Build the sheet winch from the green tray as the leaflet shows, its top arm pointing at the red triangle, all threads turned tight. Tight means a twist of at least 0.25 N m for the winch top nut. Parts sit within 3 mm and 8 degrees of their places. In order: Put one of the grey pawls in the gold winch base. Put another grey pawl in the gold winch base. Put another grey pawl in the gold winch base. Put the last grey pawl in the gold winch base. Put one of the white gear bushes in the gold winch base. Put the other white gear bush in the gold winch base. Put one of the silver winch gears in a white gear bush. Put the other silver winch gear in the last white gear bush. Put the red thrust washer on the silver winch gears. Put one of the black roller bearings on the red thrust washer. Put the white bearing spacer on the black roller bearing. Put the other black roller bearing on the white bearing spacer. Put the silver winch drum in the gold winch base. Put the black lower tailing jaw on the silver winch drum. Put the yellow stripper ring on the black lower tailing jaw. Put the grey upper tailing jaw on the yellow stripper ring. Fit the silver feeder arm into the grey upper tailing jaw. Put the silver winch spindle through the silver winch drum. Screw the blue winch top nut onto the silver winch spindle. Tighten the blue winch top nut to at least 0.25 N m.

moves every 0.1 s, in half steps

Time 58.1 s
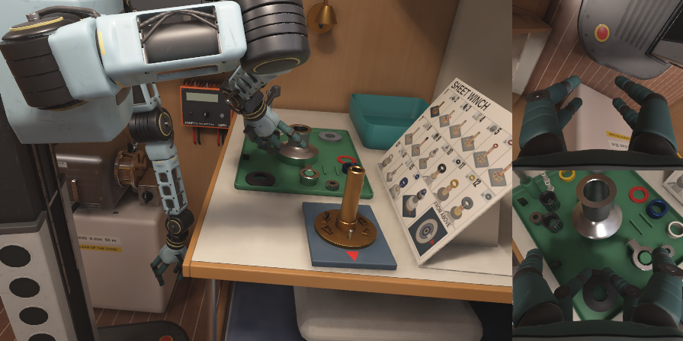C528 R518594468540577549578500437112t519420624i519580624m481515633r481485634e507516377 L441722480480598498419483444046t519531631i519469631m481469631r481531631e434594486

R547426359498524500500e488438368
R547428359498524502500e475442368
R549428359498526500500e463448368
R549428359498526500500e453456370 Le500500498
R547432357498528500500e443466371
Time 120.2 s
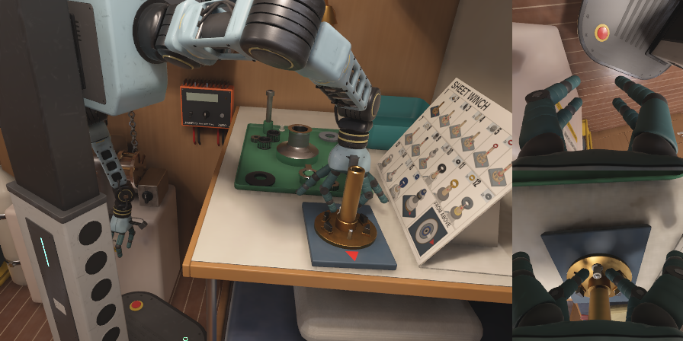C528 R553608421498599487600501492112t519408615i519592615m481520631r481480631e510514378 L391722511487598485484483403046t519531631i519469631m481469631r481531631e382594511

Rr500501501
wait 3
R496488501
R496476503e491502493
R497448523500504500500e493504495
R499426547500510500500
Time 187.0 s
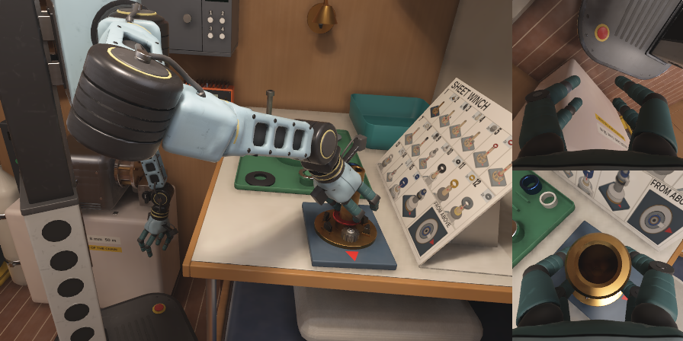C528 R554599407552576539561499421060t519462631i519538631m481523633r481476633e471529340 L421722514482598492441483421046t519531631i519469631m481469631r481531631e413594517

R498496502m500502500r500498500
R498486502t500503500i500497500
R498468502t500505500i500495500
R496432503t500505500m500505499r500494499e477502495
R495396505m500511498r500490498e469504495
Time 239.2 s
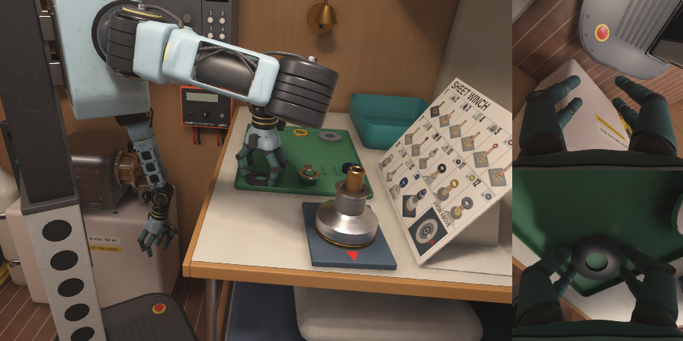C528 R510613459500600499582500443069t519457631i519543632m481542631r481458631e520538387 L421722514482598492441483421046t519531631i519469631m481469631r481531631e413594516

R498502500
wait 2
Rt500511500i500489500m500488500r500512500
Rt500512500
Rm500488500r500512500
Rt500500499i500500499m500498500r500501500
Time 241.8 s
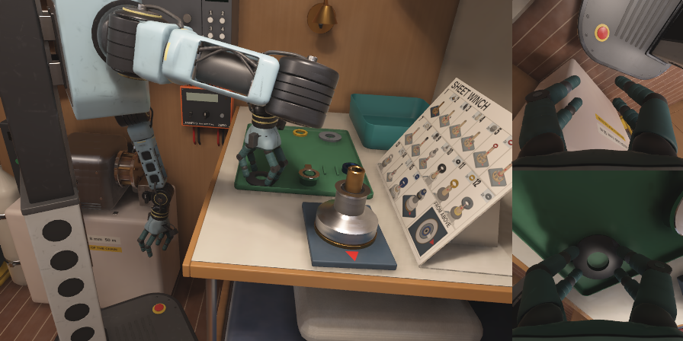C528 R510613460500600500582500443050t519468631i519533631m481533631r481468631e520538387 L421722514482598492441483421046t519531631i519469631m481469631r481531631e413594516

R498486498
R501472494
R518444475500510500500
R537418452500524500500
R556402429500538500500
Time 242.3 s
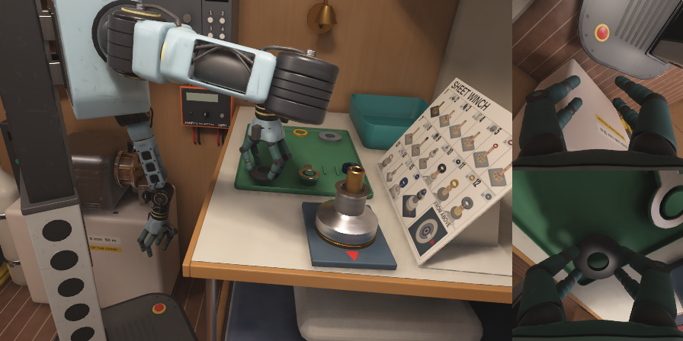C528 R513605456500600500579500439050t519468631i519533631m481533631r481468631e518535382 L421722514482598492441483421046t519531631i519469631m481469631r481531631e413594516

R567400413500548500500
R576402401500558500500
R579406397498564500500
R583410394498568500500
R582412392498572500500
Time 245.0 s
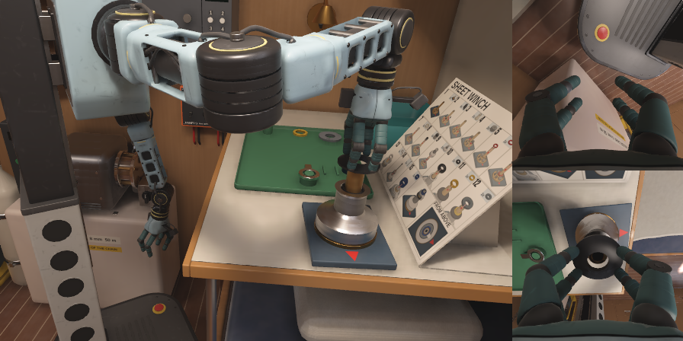C528 R553572406499600500492500400050t519468631i519533631m481533631r481468631e498526354 L421722514481598492441483421046t519531631i519469631m481469631r481531631e413594516

R492512503
R492516501
R494518501
R496522501
R496528501
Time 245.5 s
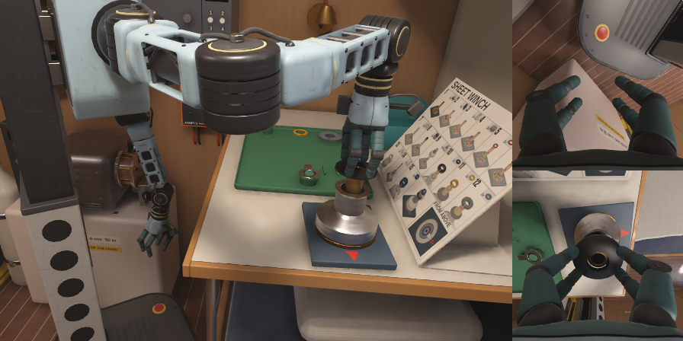C528 R552576406500600500492500400050t519468631i519533631m481533631r481468631e498527353 L421722514482598492441483421046t519531631i519469631m481469631r481531631e413594516

R496544501
R496552501
R496546501
R496532501
R496518501
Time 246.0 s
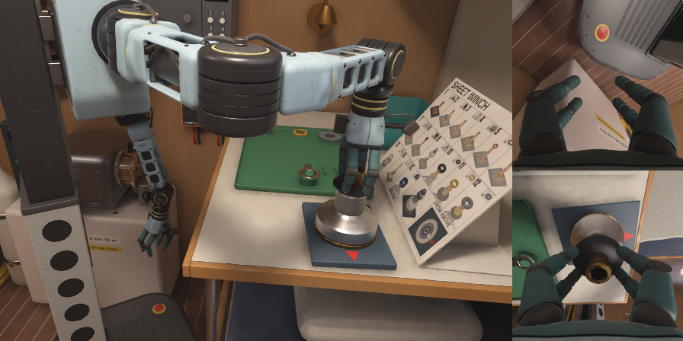C528 R552584406499600499492499400050t519468631i519533631m481533631r481468631e498528353 L421722514481598492441483421046t519531631i519469631m481469631r481531631e413594516

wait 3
Ri500477495r500523494
Rt499511498i500483496m500482496r500517496
Rt499502500i500494499m500494499r500505499
Rt499497500i500502500m500502500r500496500
Rt499496500i500503500m500504500r500495500
Rt499495501i500504501r500494501
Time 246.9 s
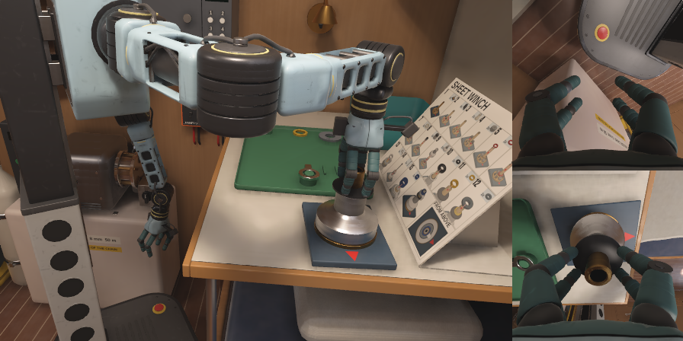C528 R552585406500600500492500400053t518465631i519535631m481535631r481466631e498528353 L421722514482598492441483421046t519531631i519469631m481469631r481531631e413594516

hold
Ri500503500r500498500
R498498500t500499500i500503500
R498490500r500501500
R498474502i500499500m500498500r500502500
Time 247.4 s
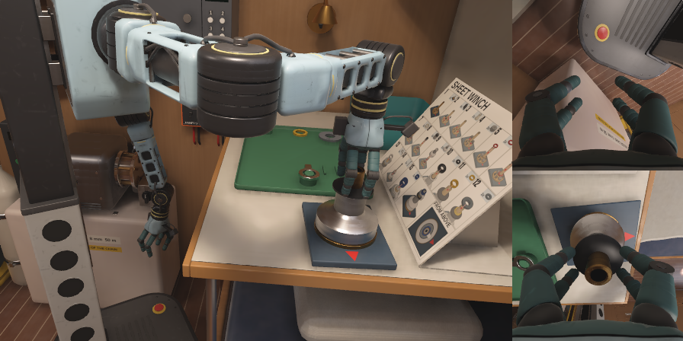C528 R552584406499600500492500400060t518462631i519538631m481537631r481463631e498528353 L421722514481598492441483421046t519531631i519469631m481469631r481531631e413594516

R500442512502496498500t500506499i500489499m500490499r500510499
R505414530502490500500t500512498i500481497m500482497r500517497
R516420566500484500500t500501500i500501500m500502500r500498500
R528444601500478500500m500507501
R536486626500472500500r500490501
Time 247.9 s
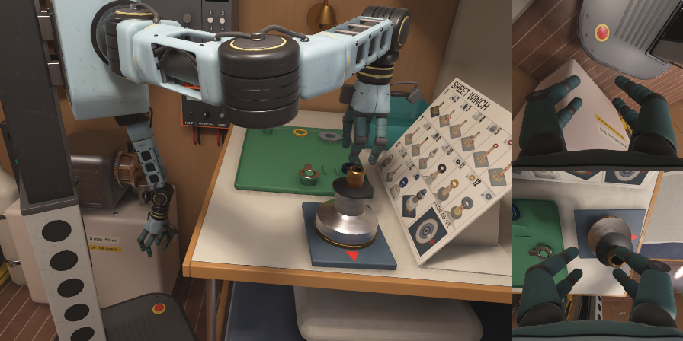C528 R556572417500600500501500400052t518465631i519533631m481533631r481467631e504527359 L421722514482598492441483421046t519531631i519469631m481469631r481531631e413594516

R537520636500470500500
R537546636500466498500i500502500
R535562632500466498500
R534570630502466498500e554516613
R536572630502466498500
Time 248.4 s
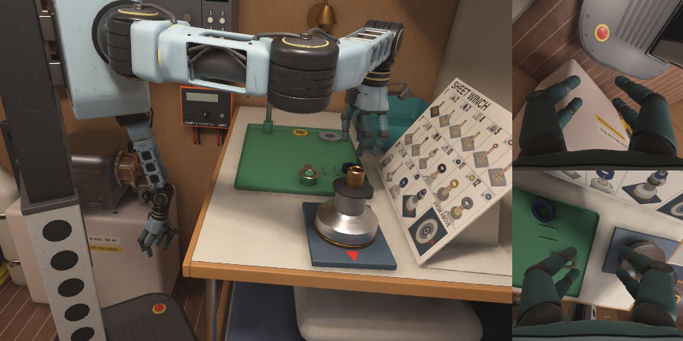C528 R564582444499600500524500403056t518464631i519536631m481536631r481464631e518529380 L421722514481598492441483421046t519531631i519469631m481469631r481531631e413594516

R536574630502468498500
R534572624502472498500
R528560603501480496500
R520546578501486496500
R512528549
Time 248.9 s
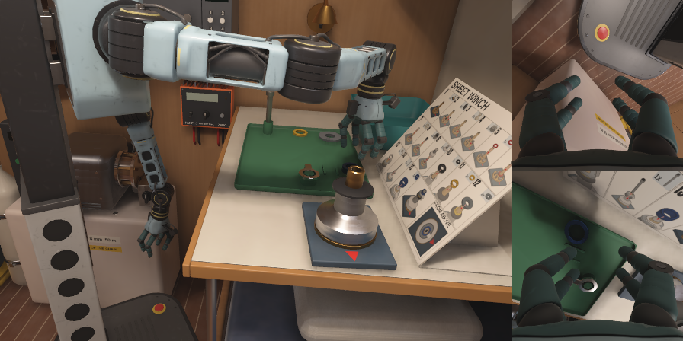C528 R570594465499600500539500408056t518464631i519536631m481536631r481464631e523533404 L421722514481598492441483421046t519531631i519469631m481469631r481531631e413594516

R506516527502496498500
hold
hold
hold
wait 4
R498500498
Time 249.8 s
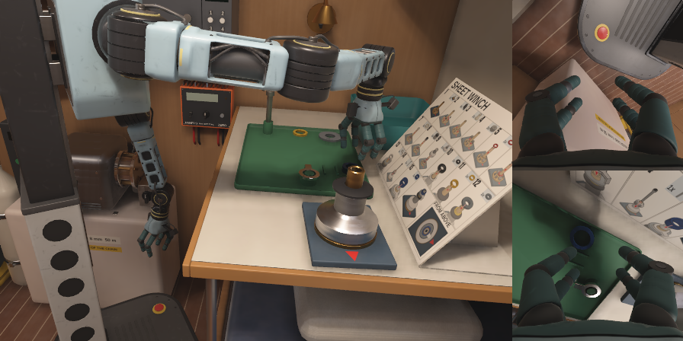C528 R571595468500600500540500409056t518464631i519536631m481536631r481464631e523534408 L421722514482598492441483421046t519531631i519469631m481469631r481531631e413594516

hold
hold
R498498498 B500500504
B500500514
B500500529
B500500544
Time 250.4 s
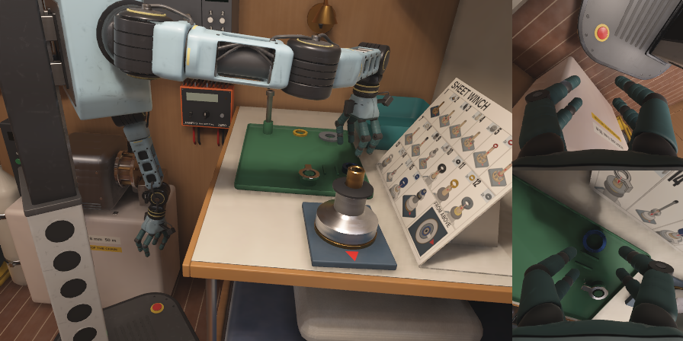C528 R570596477500600500546500411056t518464631i519536631m481536631r481464631e525534412 L417722514482598491446483418046t519531631i519469631m481469631r481531631e410594516

B500500555
B500500564
B500500569
B500500570
B500500568
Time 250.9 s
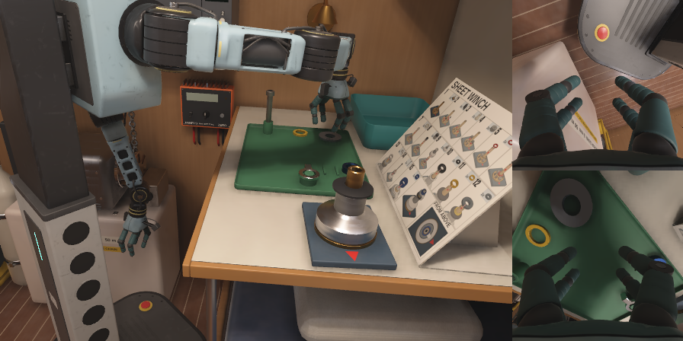C528 R558596516500600500567500425056t518464631i519536631m481536631r481464631e531534441 L400722514485598487468483407046t519531631i519469631m481469631r481531631e394594514

B500501562
B500501553
B500500541
B499500526
B500500511
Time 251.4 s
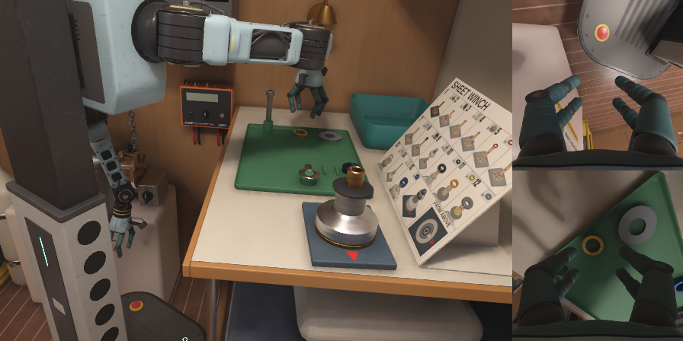C528 R545596539500600500578500437056t518464631i519536631m481536631r481464631e530534463 L390722511487598485484483403046t519531631i519469631m481469631r481531631e382594510

hold
hold
hold
hold
hold
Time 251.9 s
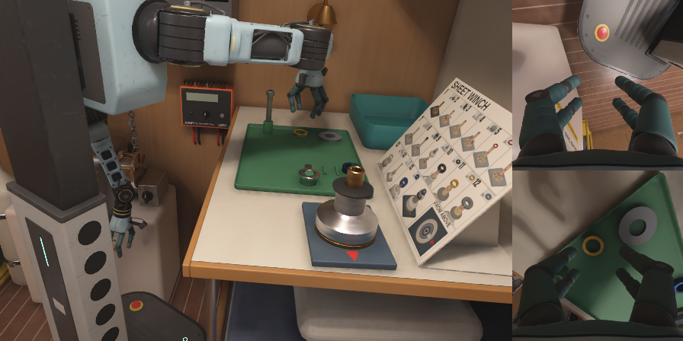C528 R545595539500600500578500437056t518464631i519536631m481536631r481464631e530534464 L390722511487598485484483403046t519531631i519469631m481469631r481531631e382594510

R496498499500496500500
R494502501500488500500
R490522502500464500500
R488544504500442500500
R486556504500430500500
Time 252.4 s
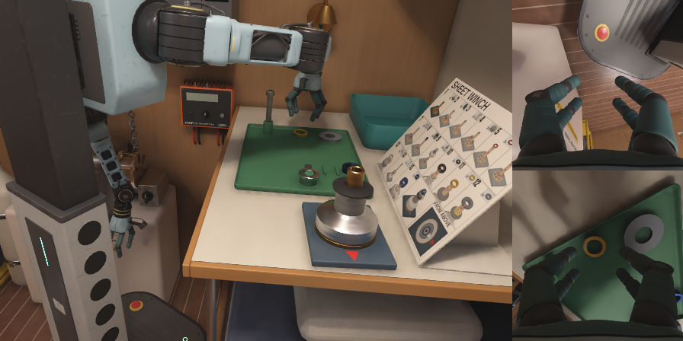C528 R544600539500600500589500454056t518464631i519536631m481536631r481464631e530536464 L390722511487598485484483403046t519531631i519469631m481469631r481531631e382594510

R488556504500432500500
R490544502500450500500
R494530501502468500500
hold
R496506499
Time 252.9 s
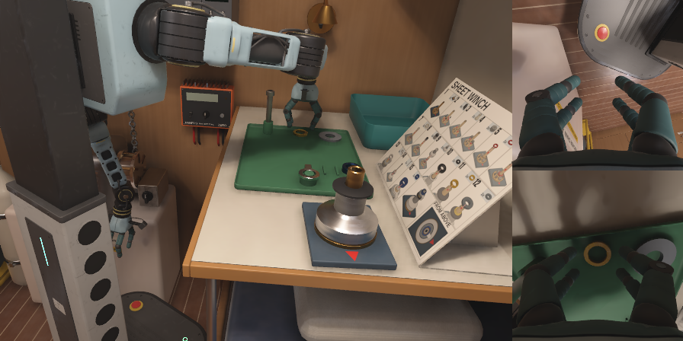C528 R543607540500600500598500482056t518464631i519536631m481536631r481464631e528539466 L390722511487598485484483403046t519531631i519469631m481469631r481531631e382594510

hold
hold
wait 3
R498504498500500498500t500511500i500488500m500488500r500512500
R498510498t500504500i500493500m500493500r500507500
R498520498t500504500i500496500m500496500r500504500
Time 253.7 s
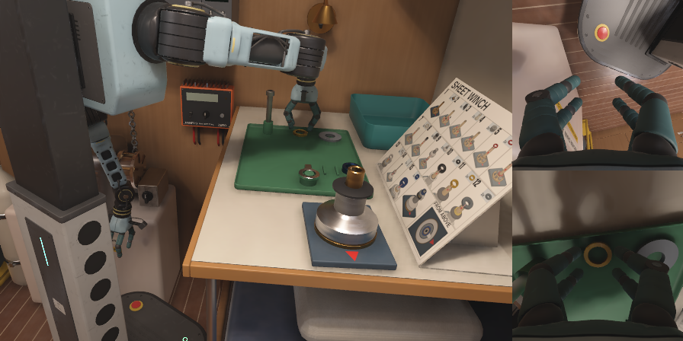C528 R543608540500600500598500482044t518470631i519530631m481529631r481471631e528539465 L390722511487598485484483403046t519531631i519469631m481469631r481531631e382594510

R500524498t500505500i500495500m500495500r500505500
R500522498t500504499i500495499m500494499r500505499
R500516498t500510497i500484496m500484496r500515496
Rt500503499i500496499m500496499r500504499
R498504498t500509498i500488497m500488497r500512497
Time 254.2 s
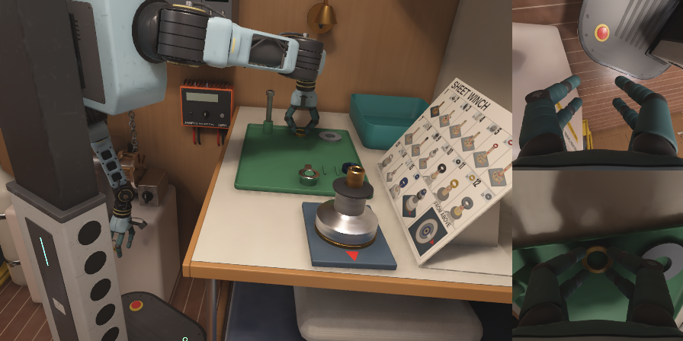C528 R543612540500600500598500482027t518477629i519520629m481520629r481480629e528541466 L390722511487598485484483403046t519531631i519469631m481469631r481531631e382594510

Rt500498502i500504502m500505502r500496502
hold
Ri500507502m500508502r500493502
Ri500504501m500504501
Rt500505500i500496500m500496500r500505500
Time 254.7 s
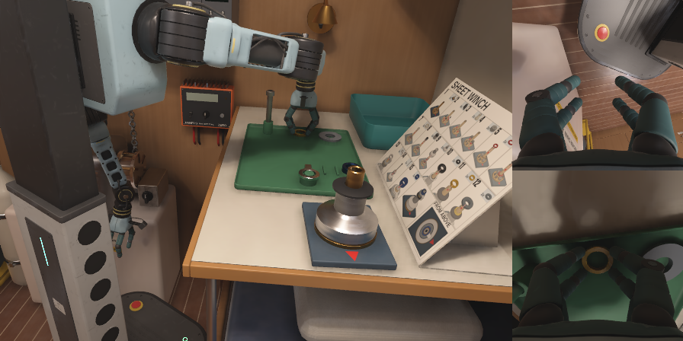C528 R543613540500600500598500482032t518476631i519524631m481524631r481476631e528541466 L390722511487598485484483403046t519531631i519469631m481469631r481531631e382594510

Ri500490500m500490500r500510500
Rt500506500m500495500
Rt501500500i500501500m500495500r500499500
Rt500502499i500498499m500498499r500501499
Rt500508497i500488496m500487496r500511496
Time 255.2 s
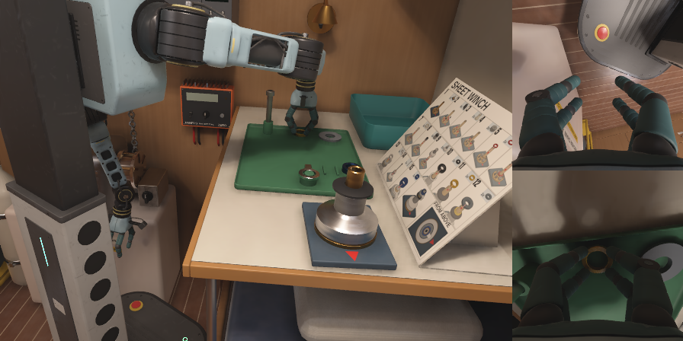C528 R543612540500600500598500482023t519480631i519519631m481519631r481480631e528541466 L390722511487598485484483403046t519531631i519469631m481469631r481531631e382594510

Rt500515495i500478492m500479492r500522492
Rt500518493i500474488m500473488r500527488
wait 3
R498498498
hold
R500496498
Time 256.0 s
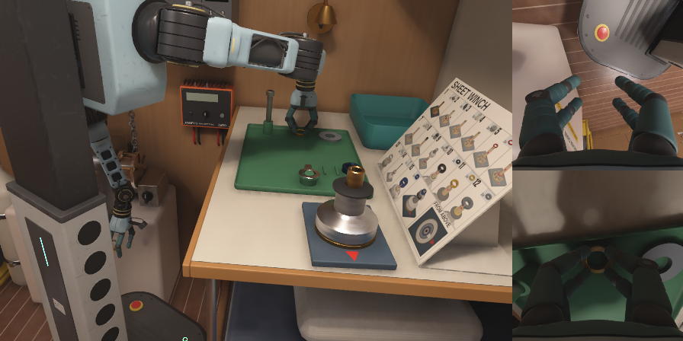C528 R543612540500600500598500482018t520483630i519517631m481517631r481482631e528541466 L390722511487598485484483403046t519531631i519469631m481469631r481531631e382594510

hold
R498494498
R498494498
R498492498
R498488498
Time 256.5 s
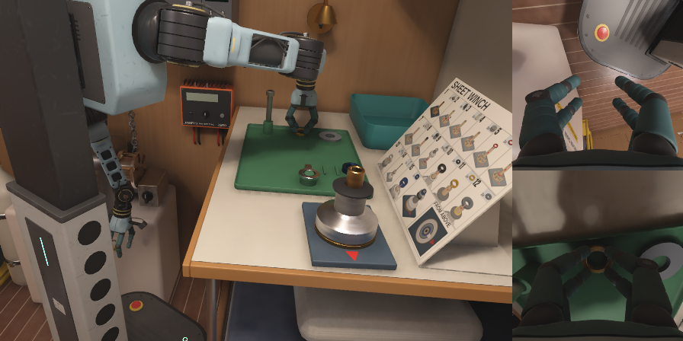C528 R543611540500600500598500482018t520483630i519517631m481517631r481482631e528541466 L390722511487598485484483403046t519531631i519469631m481469631r481531631e382594510

R499478494
R502456475498508500500
R508436450500520500500
R515430417500534500500
R519434390500548500500
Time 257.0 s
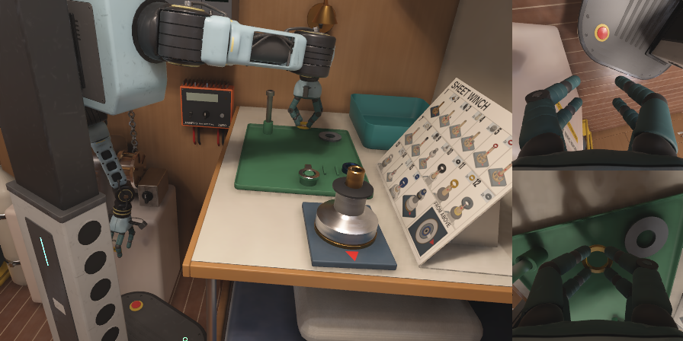C528 R545602532501600500596499470018t520483630i519517631m481517631r481482631e532537458 L390722511487598485484483403046t519531631i519469631m481469631r481531631e382594510

R523442373498556500500
R523450365498562500500
R523460363498560502500
R524468367498556502500
R519484388498544502500
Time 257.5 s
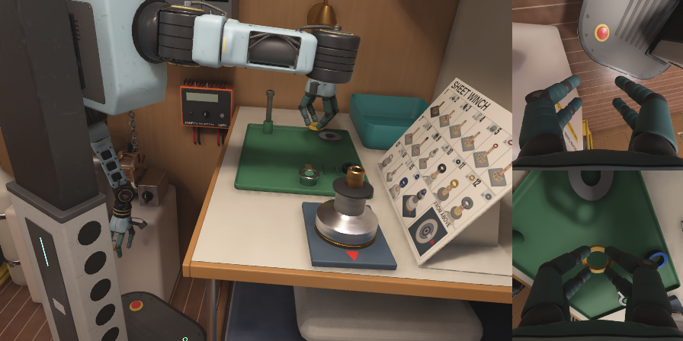C528 R550593505501600500577500436018t520483630i519517631m481517631r481482631e538533432 L390722511487598485484483403046t519531631i519469631m481469631r481531631e382594510

R513498417498530500500
R506508450498518500500
R502510475
hold
R497502496
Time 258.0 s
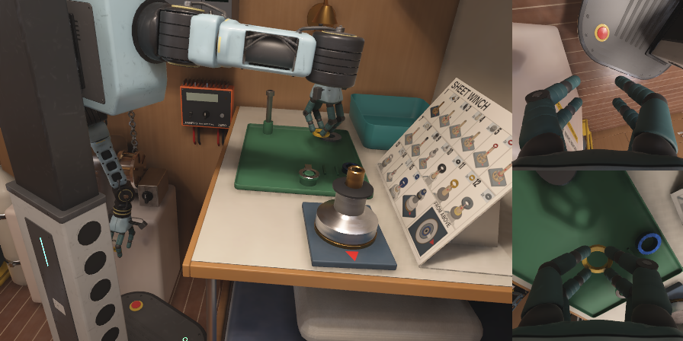C528 R552594497500600500569500428018t520483630i519517631m481517631r481482631e537532422 L390722511487598485484483403046t519531631i519469631m481469631r481531631e382594510

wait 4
R496498501
hold
hold
B500500496
B500500483
B500500466
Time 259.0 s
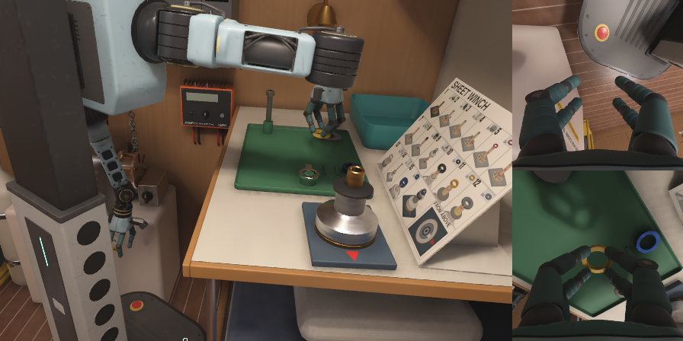C528 R553594494500600499568499426018t520483630i519517631m481517631r481482631e537532420 L392722512487598485482483403046t519531631i519469631m481469631r481531631e383594510

B500500451
B500500441
B500500437
B500500439
B500499446
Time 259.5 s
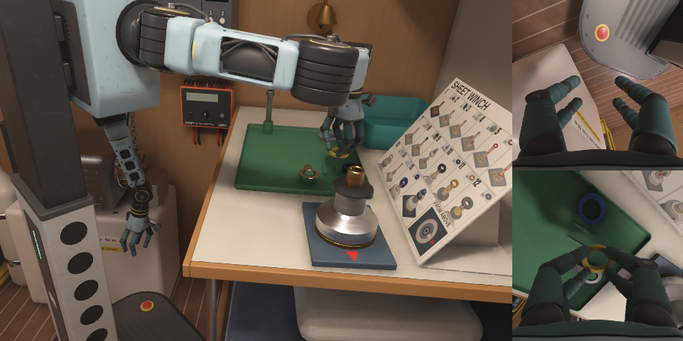C528 R559594462500600500550500414018t520483630i519517631m481517631r481482631e527532393 L405722514484598488461483409046t519531631i519469631m481469631r481531631e397594515

B500499459
B500500476
hold
hold
hold
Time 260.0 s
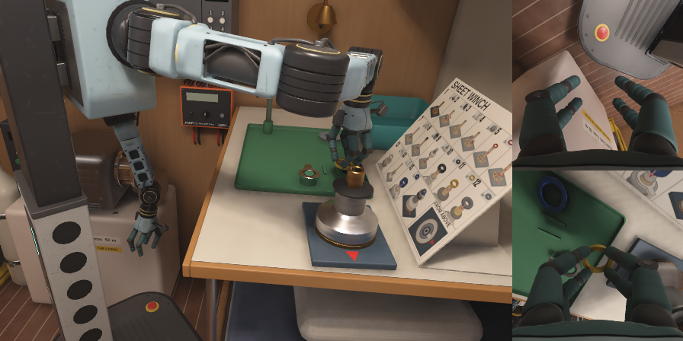C528 R559594450500600500543500410018t520483630i519517631m481517631r481482631e522532384 L411722514483598489454483413046t519531631i519469631m481469631r481531631e402594516

hold
hold
R498490498
R495476495500504500500
R492452473500514500500
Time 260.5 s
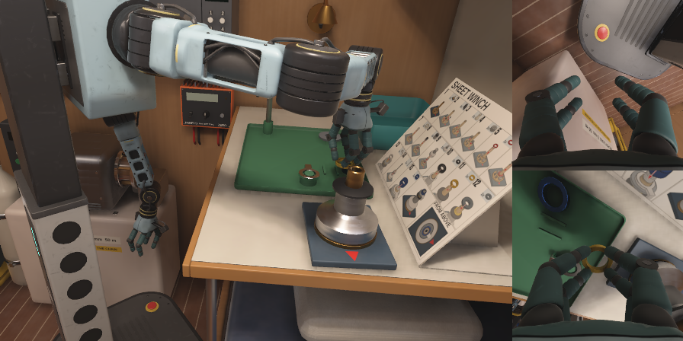C528 R559593450500600500543500410018t520483630i519517631m481517631r481482631e522532384 L411722514483598490454483413046t519531631i519469631m481469631r481531631e402594516

R488430447500524500500
R485420415500538500500
R481418392500548500500
R477424376500556500500
R475432368498558500500
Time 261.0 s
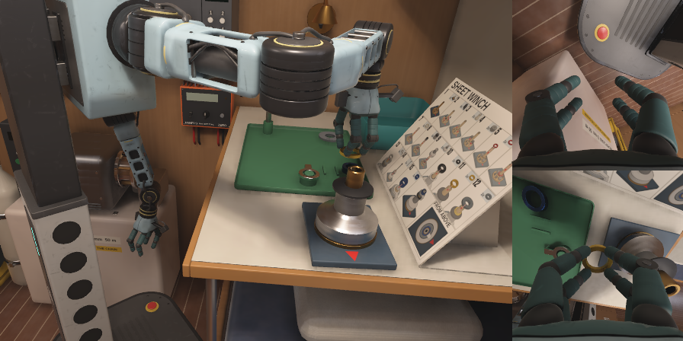C528 R557579434501600500518500402018t520483630i519517631m481517631r481482631e514528370 L411722514483598490454483413046t519531631i519469631m481469631r481531631e402594516

R475440364498556500500
R475450366498552500500
R478468386498542502500
R482484414498528502500
R488498447498516502500
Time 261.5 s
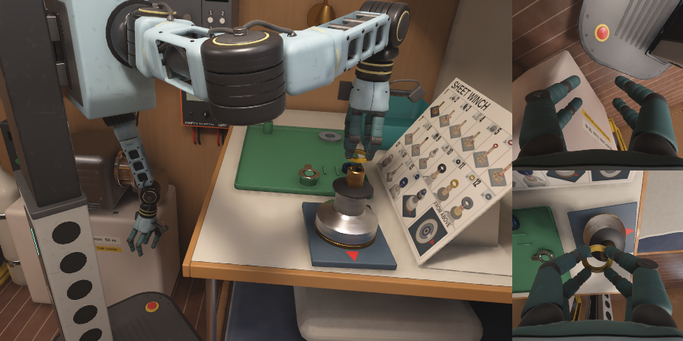C528 R553570411501600500487500401018t520483630i519517631m481517631r481482631e498525357 L411722514483598490454483413046t519531631i519469631m481469631r481531631e402594516

R494504473500508500500
R496506488
hold
hold
hold
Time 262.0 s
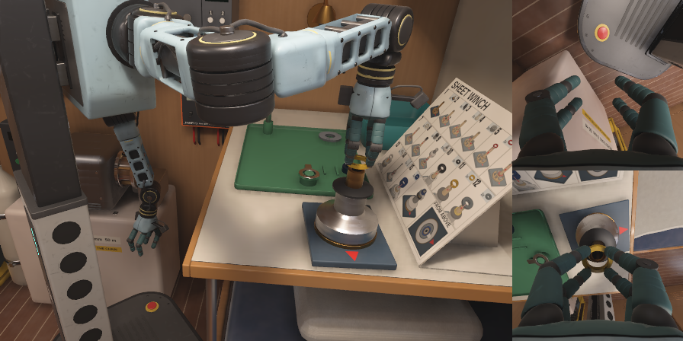C528 R553571406500600500482500402018t520483630i519517631m481517631r481482631e496525355 L411722514483598490454483413046t519531631i519469631m481469631r481531631e402594516

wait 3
R498504500498500500500
R498512500
R498516500
R496518501
R496518501
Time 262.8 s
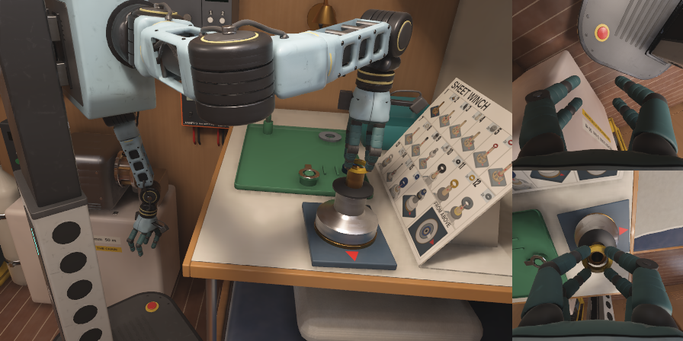C528 R553573406500600499482499402018t520483630i519517631m481517631r481482631e496525355 L411722514483598490454483413046t519531631i519469631m481469631r481531631e402594516

R496522501
R498532500
R498540500
R496536501
R496526501
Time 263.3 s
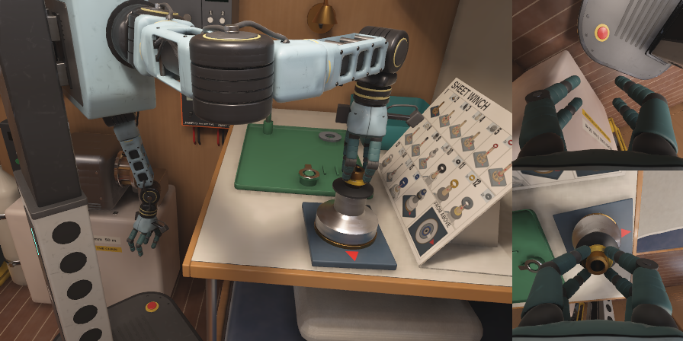C528 R553580406500600499482499402018t520483630i519517631m481517631r481482631e496525355 L411722514483598490454483413046t519531631i519469631m481469631r481531631e402594516

Re498508498
hold
hold
hold
hold
